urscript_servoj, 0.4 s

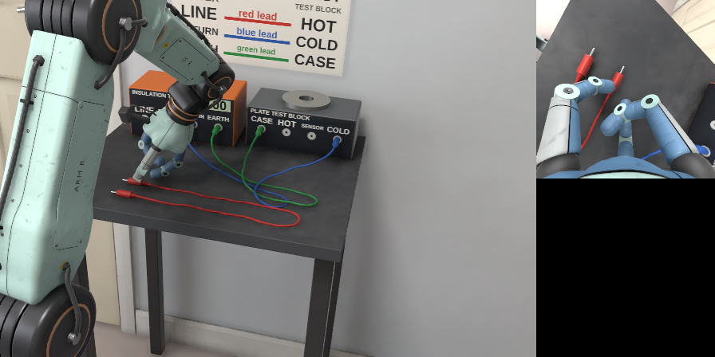R joints -5 3 106 34 64 -29, 423 165 828, -8 51 -86, 96 28 8, 30, tips 0 -26 140, -18 -10 95, -20 12 146. Torso joints 5. Camera -393 -497 1366, 80 38 -47, 46 -89 6
servoj([-0.0924, 0.0498, 1.8483, 0.5864, 1.1147, -0.5057])
rq_move(201)
set_thumb([0.000, -0.026, 0.140])
set_index([-0.018, -0.010, 0.095])
set_middle([-0.020, 0.012, 0.146])
set_torso([0.005])

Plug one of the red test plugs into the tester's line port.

servoj([-0.0927, 0.0499, 1.8475, 0.5855, 1.1151, -0.5035])
rq_move(217)
set_thumb([0.000, -0.031, 0.140])
set_index([-0.018, -0.010, 0.096])
set_middle([-0.002, 0.002, 0.142])
